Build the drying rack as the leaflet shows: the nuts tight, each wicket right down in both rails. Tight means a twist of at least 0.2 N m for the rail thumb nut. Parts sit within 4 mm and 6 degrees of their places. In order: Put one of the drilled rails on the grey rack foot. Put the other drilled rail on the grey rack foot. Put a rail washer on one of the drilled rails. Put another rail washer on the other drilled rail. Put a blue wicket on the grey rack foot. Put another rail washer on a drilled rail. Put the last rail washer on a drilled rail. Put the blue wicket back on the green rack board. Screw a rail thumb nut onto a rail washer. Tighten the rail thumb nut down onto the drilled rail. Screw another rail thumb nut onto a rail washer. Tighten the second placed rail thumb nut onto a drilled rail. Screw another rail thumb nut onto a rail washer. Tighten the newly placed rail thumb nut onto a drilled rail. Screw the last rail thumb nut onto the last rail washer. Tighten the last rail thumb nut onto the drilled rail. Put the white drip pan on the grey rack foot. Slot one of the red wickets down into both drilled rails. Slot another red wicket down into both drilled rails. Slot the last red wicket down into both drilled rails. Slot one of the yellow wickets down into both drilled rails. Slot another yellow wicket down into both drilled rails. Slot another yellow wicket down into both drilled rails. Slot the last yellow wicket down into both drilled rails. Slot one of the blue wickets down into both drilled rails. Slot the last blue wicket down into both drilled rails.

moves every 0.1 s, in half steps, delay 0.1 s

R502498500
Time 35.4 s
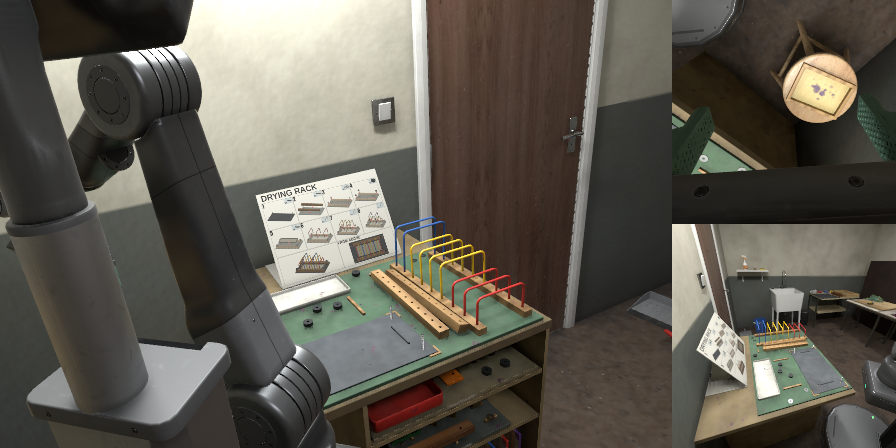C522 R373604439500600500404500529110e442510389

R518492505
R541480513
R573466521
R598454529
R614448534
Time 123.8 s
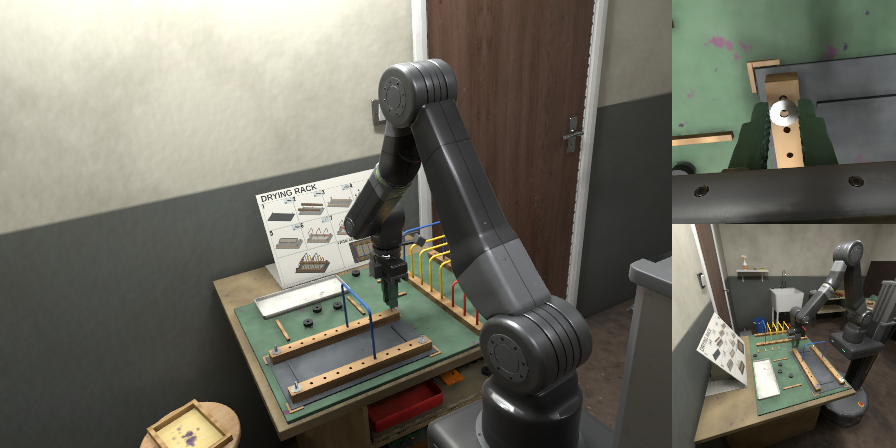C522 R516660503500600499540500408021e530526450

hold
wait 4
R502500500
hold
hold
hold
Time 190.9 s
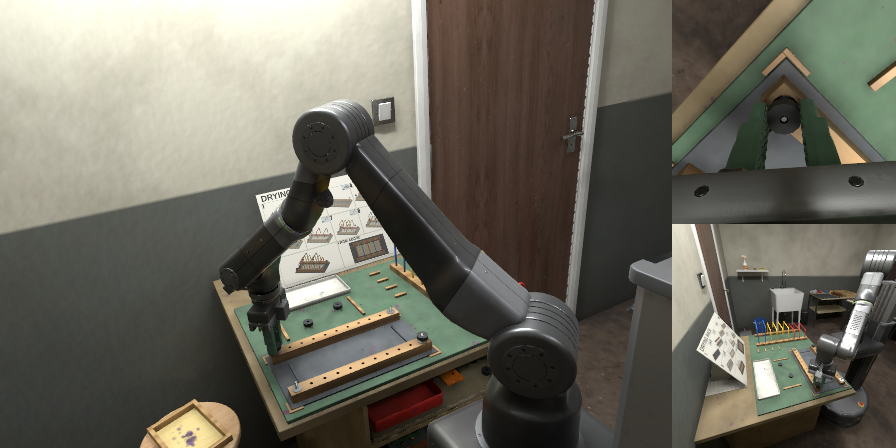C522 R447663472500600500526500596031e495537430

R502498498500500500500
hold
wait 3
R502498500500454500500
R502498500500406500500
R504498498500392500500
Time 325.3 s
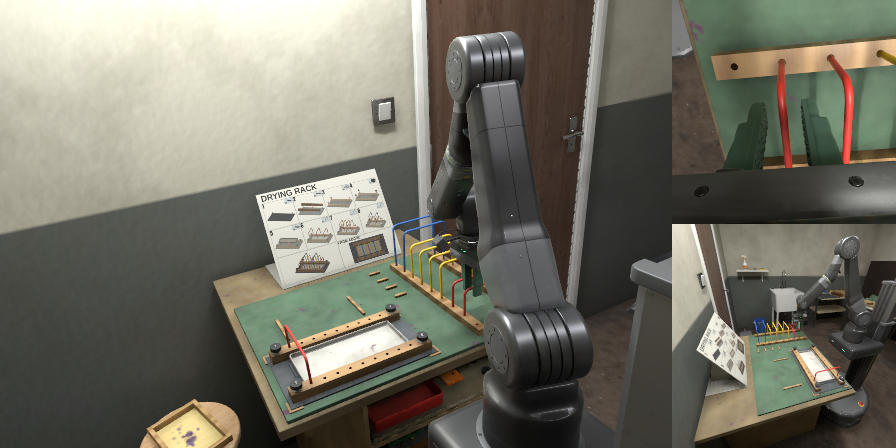C522 R566653499501600500459501591026e556519446

hold
hold
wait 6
R498498498
hold
hold
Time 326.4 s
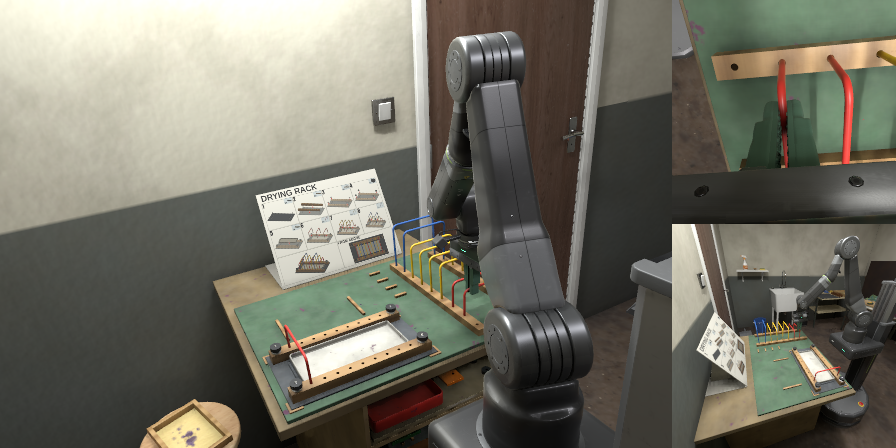C522 R566653499501600499459501591005e556519446

hold
R500472498
R498442498
R490416493500494500500
R479400489500488500500
R459398477500474500500
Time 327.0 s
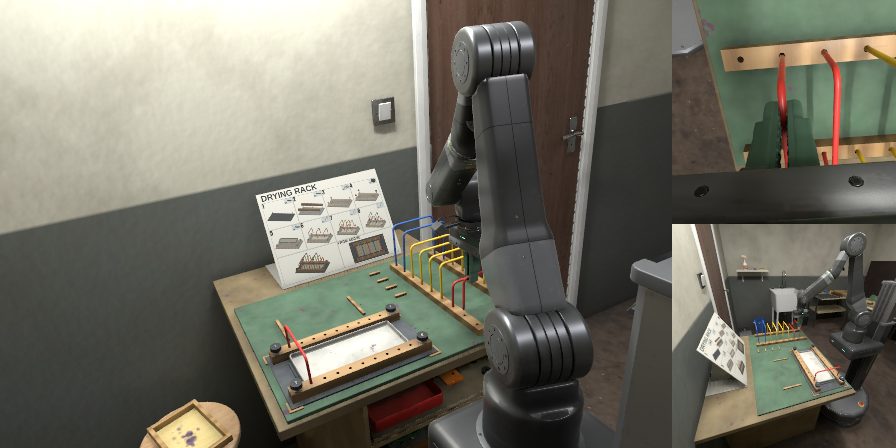C522 R565642499501600500457501590005e556514437

R438412466500460500500
R417442454500448500500
R401470447498440500500
R396488445498436502500
R394496445500434502500
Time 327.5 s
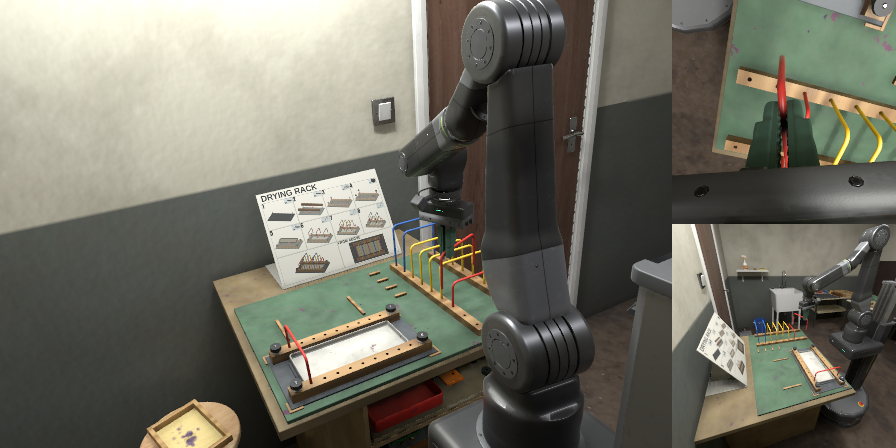C522 R546622489501600500425501566005e555508414

R394500443500434502500
R394502443498434502500
R394502445498434500500
R395506447500434500500
R399522447500434502500
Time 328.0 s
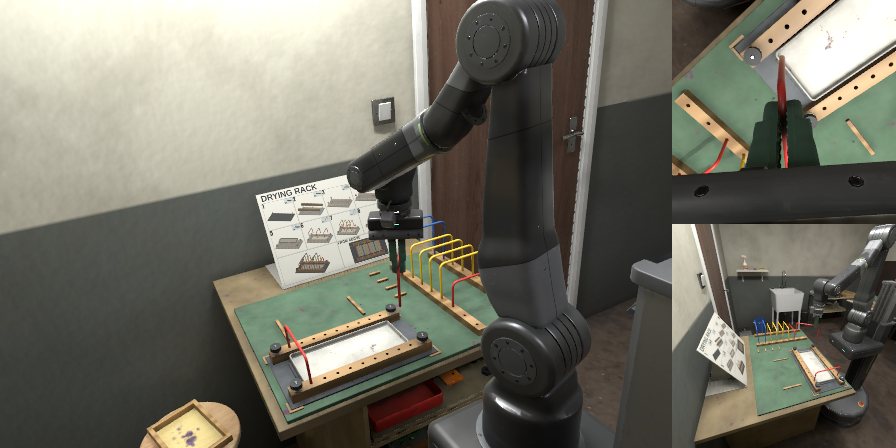C522 R517621473501600501400501510005e552507408

R405542449498440502500
R425570461498454502500
R448588472500466502500
R473580484500482502500
R492560493500494502500
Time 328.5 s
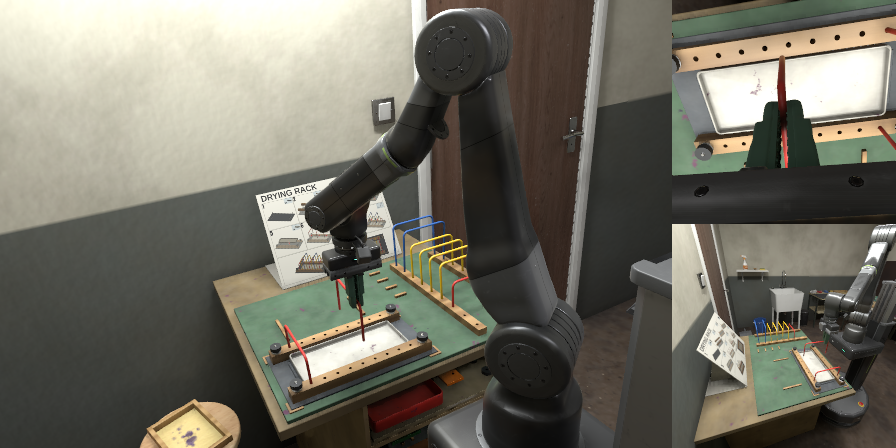C522 R494635462501600501408501461005e537510413

R500534498
R500512500
hold
hold
R502500498
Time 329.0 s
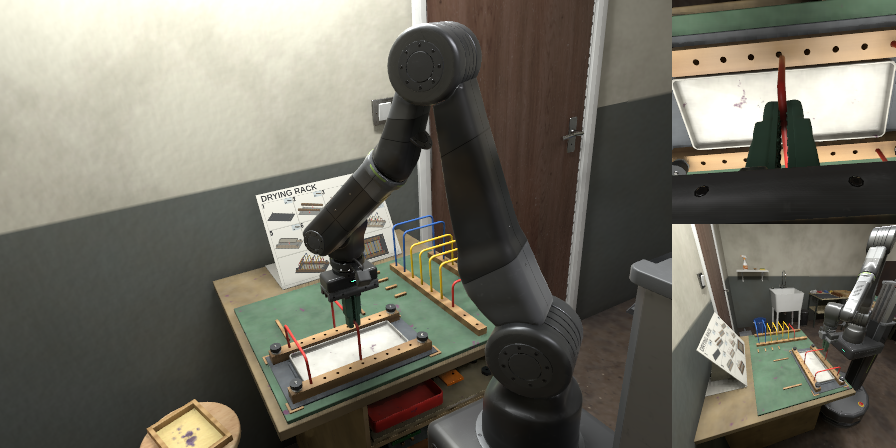C522 R493644461500600500409500459005e531513417

hold
hold
hold
R502500500
R504500502
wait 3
R502500498
R504506498500500498500
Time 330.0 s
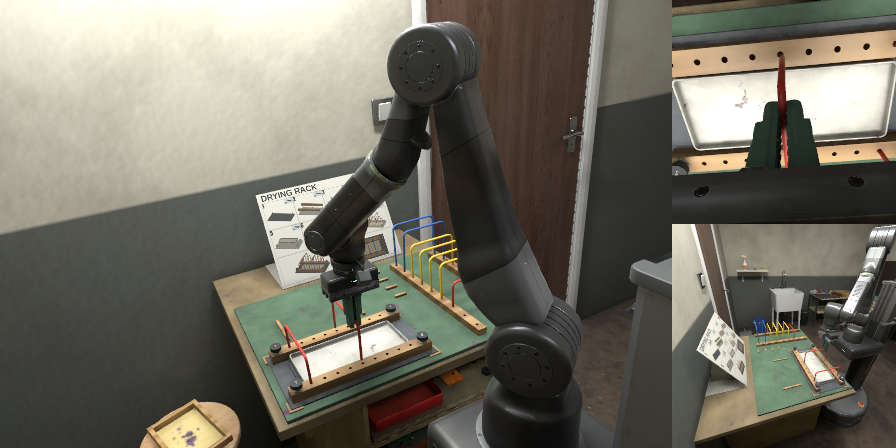C522 R493644461500600500409500459005e531513417

R504508498
R504506500
R502506500
R502508500
R502510500
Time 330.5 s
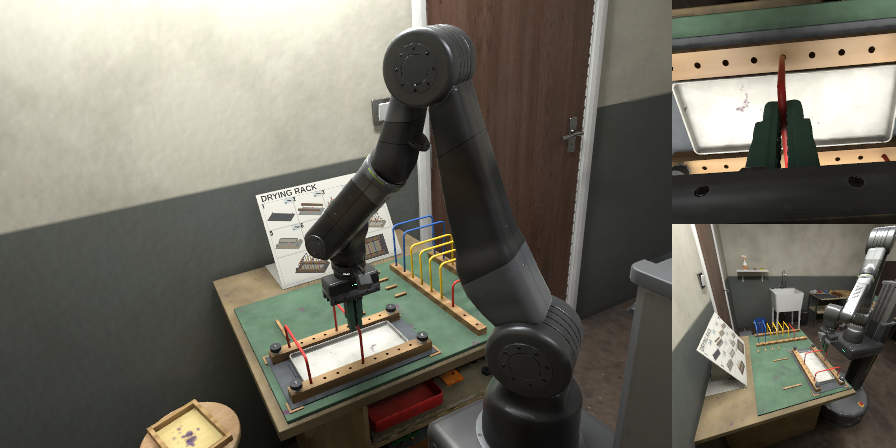C522 R494646461501600500409501459005e529514418

R502510500
R500510498
R500510500
R502510500
R502510500
